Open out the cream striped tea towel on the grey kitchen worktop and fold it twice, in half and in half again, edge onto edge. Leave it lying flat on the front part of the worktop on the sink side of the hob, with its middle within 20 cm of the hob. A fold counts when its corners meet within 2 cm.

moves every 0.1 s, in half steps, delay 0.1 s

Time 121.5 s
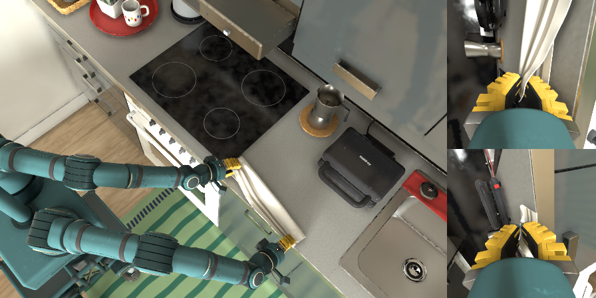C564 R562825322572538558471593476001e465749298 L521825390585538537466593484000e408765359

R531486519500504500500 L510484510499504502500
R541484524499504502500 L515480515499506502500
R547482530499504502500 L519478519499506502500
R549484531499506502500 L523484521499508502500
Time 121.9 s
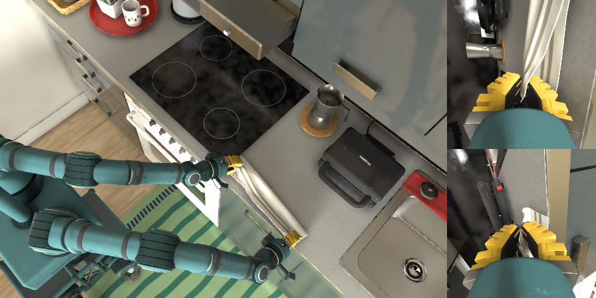C564 R568822325573538557470592477000e467750300 L523822392585538535465592485000e408764362

R551492536499508502500 L526490523500508500500
R550500538500510500500 L529498527501508498500
R547506539500510500500 L531504526501508498500
R543506534500510500500 L530504525501508498500
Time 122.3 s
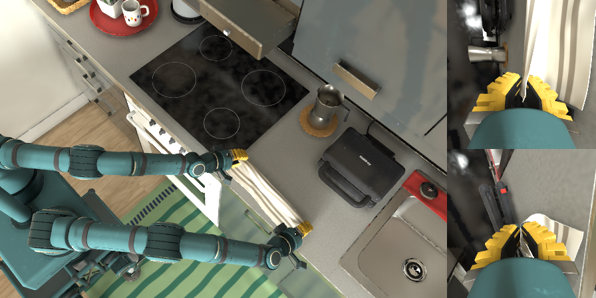C564 R578820333575539553468592478000e470756307 L528820397587539531464592487000e410766369

R532504529500508500500 L522504519
R522504519 L515504515500504500500
R511502508
R505500503501502498500 L504500502
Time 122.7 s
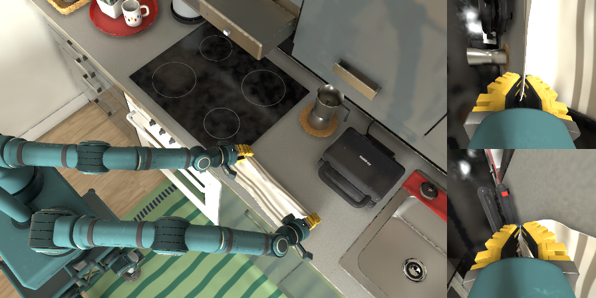C564 R585821339578539549466592479000e473762312 L533821401588538527464593489000e412771374

R500500500 L501500498
hold
hold
hold
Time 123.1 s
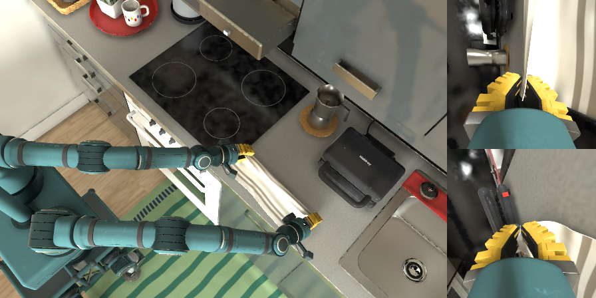C564 R586821339578539549467592480000e473762312 L533821401589538527464593489000e412772375

hold
hold
hold
hold
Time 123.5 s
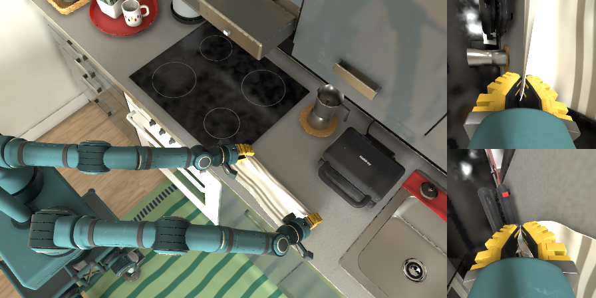C564 R586821339578539549467592480000e473762312 L533821401589538527464593489000e412772375

hold
hold
hold
hold
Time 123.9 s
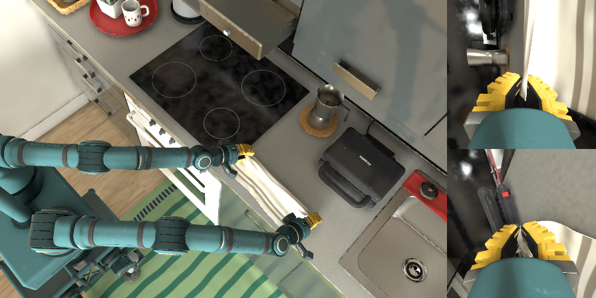C564 R586821339578539549467592480000e473762312 L533821401589538527464593489000e412772375

hold
hold
hold
hold
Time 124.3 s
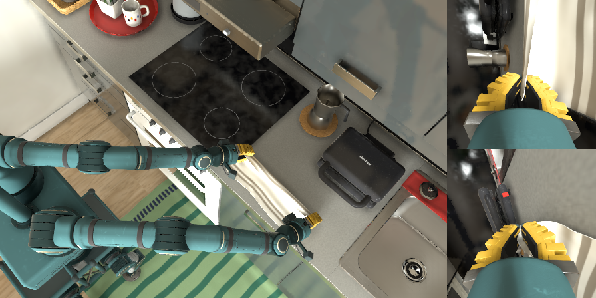C564 R586821339578539549467592480000e473762312 L533821401589538527464593489000e412772375

hold
hold
hold
hold
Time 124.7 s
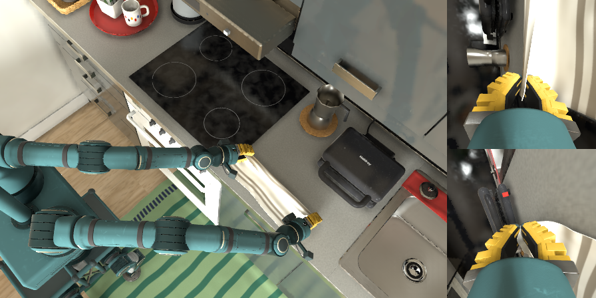C564 R586821339578539549467592480000e473762312 L533821401589538527464593489000e412772375

hold
hold
hold
hold
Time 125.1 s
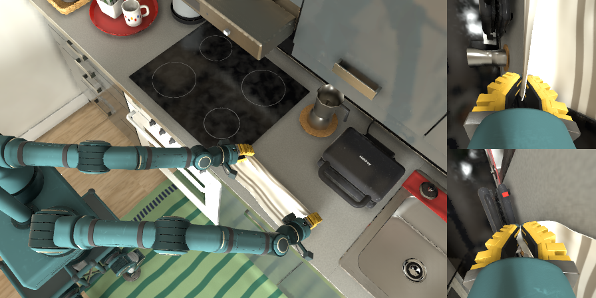C564 R586821339578539549467592480000e473762312 L533821401589538527464593489000e412772375

hold
hold
hold
hold
